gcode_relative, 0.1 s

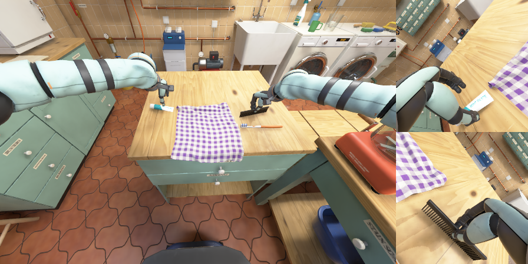R 676 -294 852, 0 0 -100, 97 25 0, 0, tips 13 33 104, 18 45 105, 3 46 105. L 702 109 901, 7 -1 -100, -99 10 -7, 47, tips 12 -9 104, 18 -69 105, 4 -69 106. Base. Head -3 34. Camera 220 -5 1245, 64 -4 -76, -5 -100 1

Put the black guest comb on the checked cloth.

T1 G91 G1 X-0.3 Y0.7 Z2.1 A0.0 B0.0 C0.0 S0.4
T2 G91 G1 X0.0 Y0.0 Z0.0 A0.0 B0.0 C0.0 S47.4
